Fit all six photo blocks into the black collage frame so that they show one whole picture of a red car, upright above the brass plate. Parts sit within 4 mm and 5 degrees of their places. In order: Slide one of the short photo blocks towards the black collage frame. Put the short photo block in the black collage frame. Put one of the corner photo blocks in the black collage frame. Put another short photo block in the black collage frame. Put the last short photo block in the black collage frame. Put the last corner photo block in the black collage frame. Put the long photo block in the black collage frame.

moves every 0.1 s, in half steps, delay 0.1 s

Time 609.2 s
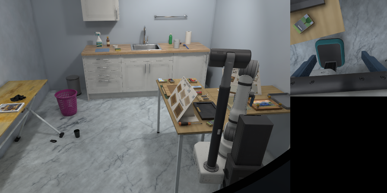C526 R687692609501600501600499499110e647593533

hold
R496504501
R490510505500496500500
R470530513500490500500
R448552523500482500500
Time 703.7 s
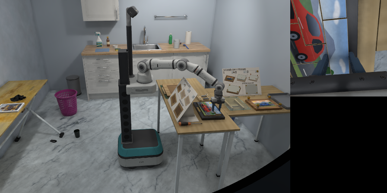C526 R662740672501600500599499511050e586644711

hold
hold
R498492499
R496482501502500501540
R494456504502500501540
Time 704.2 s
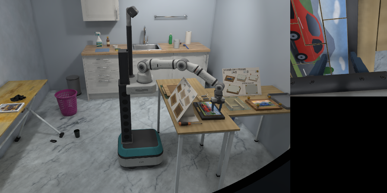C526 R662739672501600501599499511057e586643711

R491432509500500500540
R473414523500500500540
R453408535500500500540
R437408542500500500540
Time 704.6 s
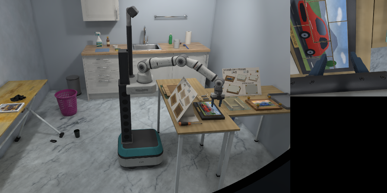C526 R659728674501600501599499511057e584632713

R437416542500500500540
R456440530502500501536
R479464514
R495486503
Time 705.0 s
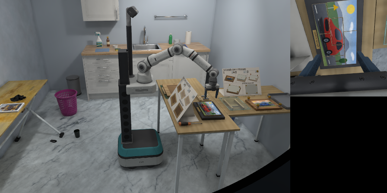C526 R648711682502600501599498511092e575609718

hold
hold
hold
hold
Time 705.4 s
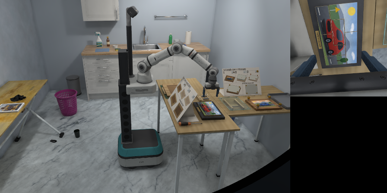C526 R647709683501600502599499511110e574608719

hold
hold
hold
hold
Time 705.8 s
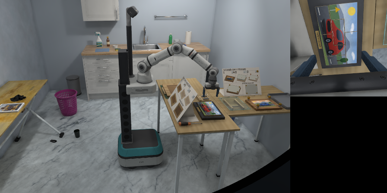C526 R647709683501600502599499511110e574608719

hold
hold
hold
hold
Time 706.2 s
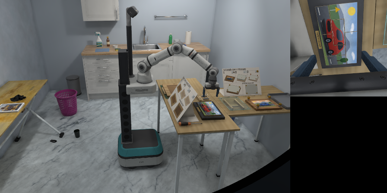C526 R647709683501600502599499511110e574608719

done
